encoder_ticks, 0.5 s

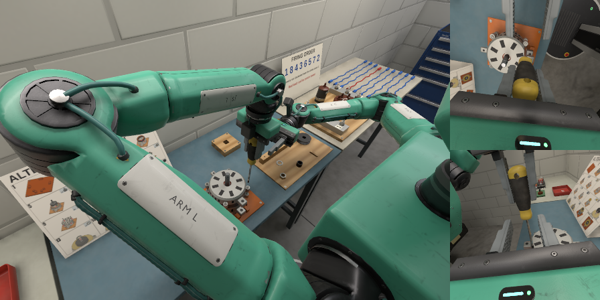R joints 69 52 -79 123 -23 33 99, 425 -11 235, -21 98 -5, 98 21 0, 42. L joints 127 26 -105 120 -59 78 2, 412 52 265, 0 2 -100, -99 -10 0, 31. Torso joints 636. Base. Camera 112 369 700, 57 -41 -71, -58 -82 1
2831,2638,1155,3445,1783,2429,3179,42,3498,2344,857,3414,1374,2940,2071,31,636,0,0,2048

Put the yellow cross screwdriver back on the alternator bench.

2835,2627,1147,3448,1776,2413,3184,42,3530,2340,835,3410,1399,2926,2234,0,636,0,0,2048
